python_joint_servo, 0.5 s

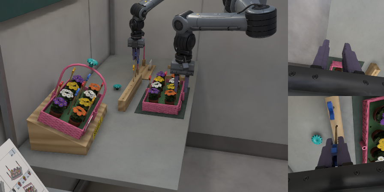R joints 90 12 -121 68 -61 11 60, 567 -111 199, 1 0 -100, -100 0 -1, 11. L joints 95 104 -106 133 -82 -9 29, 239 459 282, 0 0 -100, 100 0 0, 30. Torso joints 632. Base. Camera 155 1691 834, 17 -88 -43, -98 -21 3
right.servo_j([1.578, 0.203, -2.103, 1.194, -1.072, 0.187, 1.040])
right.gripper.move(0.011)
left.servo_j([1.651, 1.819, -1.856, 2.325, -1.432, -0.154, 0.498])
left.gripper.move(0.030)
torso.move(0.632)
base.move(0.000, 0.000, 0.000)

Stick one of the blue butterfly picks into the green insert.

right.servo_j([1.591, 0.207, -2.091, 1.223, -1.087, 0.185, 1.058])
right.gripper.move(0.000)
left.servo_j([1.651, 1.819, -1.856, 2.325, -1.433, -0.155, 0.498])
